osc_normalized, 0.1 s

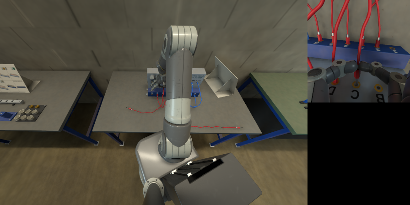R 579 -228 955, 4 -14 -99, 40 91 -12, 1, tips 0 -15 158, 30 116 164, 0 9 161, -30 117 163. Base. Head -24 56. Camera 5 128 1698, 51 -22 -83, -40 -91 0

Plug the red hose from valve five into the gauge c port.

[0.012, -0.004, 0.012, -0.030, -0.070, 0.054, 1.00, 0.000, 0.000, 0.000, 0.000, 0.000, 0.000, 0.000, 0.000, 0.000, 0.000, 0.000, 0.000, 0.000, 0.000, 0.000, 0.000, 0.000]
